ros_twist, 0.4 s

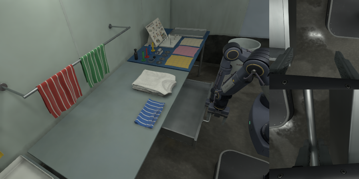R 401 -141 743, 3 0 -100, 100 1 3, 14. L 361 90 912, 1 0 -100, -100 0 -1, 80. Base. Camera 388 917 1772, 44 -65 -61, -87 -49 -11

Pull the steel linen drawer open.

right_twist: {linear: {x: -0.025, y: 0.000, z: 0.000}, angular: {x: 0.00, y: 0.01, z: 0.00}}
right_gripper: {position: 0.000}
left_twist: {linear: {x: 0.000, y: 0.000, z: 0.000}, angular: {x: 0.00, y: 0.00, z: 0.00}}
left_gripper: {position: 0.080}
cmd_vel: {linear: {x: 0.000, y: 0.000}, angular: {z: 0.000}}
